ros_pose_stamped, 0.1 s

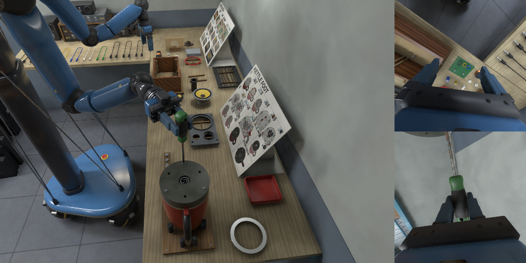R 419 -639 379, 26 -96 -8, 96 27 -4, 33. L 520 309 170, 0 0 -100, -16 99 0, 94. Base. Camera 280 -1103 841, 26 66 -70, 93 -37 0
right_pose: {position: {x: 0.4190, y: -0.6387, z: 0.3787}, orientation: {x: 0.435, y: 0.591, z: -0.422, w: 0.532}}
right_gripper: {position: 0.0331}
left_pose: {position: {x: 0.5199, y: 0.3093, z: 0.1704}, orientation: {x: 0.080, y: -0.997, z: 0.000, w: 0.000}}
left_gripper: {position: 0.0940}
base: {forward: 0.0000, left: 0.0000, turn_left: 0.000}

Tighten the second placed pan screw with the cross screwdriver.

right_pose: {position: {x: 0.4193, y: -0.6392, z: 0.3791}, orientation: {x: 0.474, y: 0.561, z: -0.457, w: 0.503}}
right_gripper: {position: 0.0266}
left_pose: {position: {x: 0.5203, y: 0.3091, z: 0.1702}, orientation: {x: 0.080, y: -0.997, z: 0.000, w: 0.000}}
base: {forward: 0.0001, left: -0.0001, turn_left: 0.000}
